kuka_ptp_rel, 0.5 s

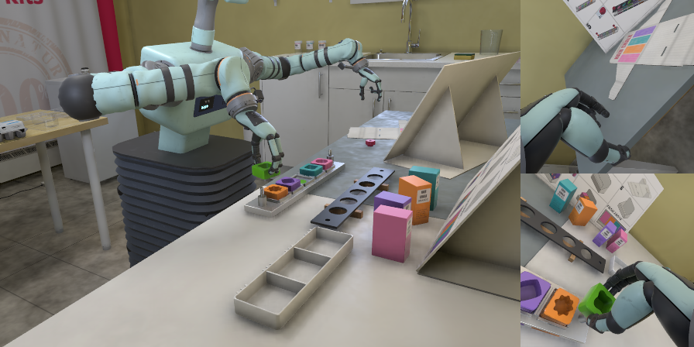R joints 60 90 -34 126 92 -98 104, 517 -326 99, 0 0 -100, 94 -33 0, 39, tips 13 14 104, 17 66 105, 3 66 105. L joints -16 77 46 96 112 -81 12, 425 587 77, -1 -1 -100, -100 5 1, 33, tips 12 -8 104, 12 -71 105, 5 -36 62. Torso joints 131. Base. Camera 975 -1047 384, -52 79 -33, 84 53 -5

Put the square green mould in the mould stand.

R: PTP_REL {A1 11.76, A2 -18.22, A3 -8.83, A4 1.74, A5 -0.92, A6 -11.45, A7 5.21}
R: GRIP(24.3)
R: SET_thumb({thumb_x -0.9, thumb_y -0.2, thumb_z 0.0})
L: PTP_REL {A1 -0.12, A2 -0.07, A3 0.18, A4 0.13, A5 0.00, A6 -0.06, A7 0.05}
L: GRIP(33.5)
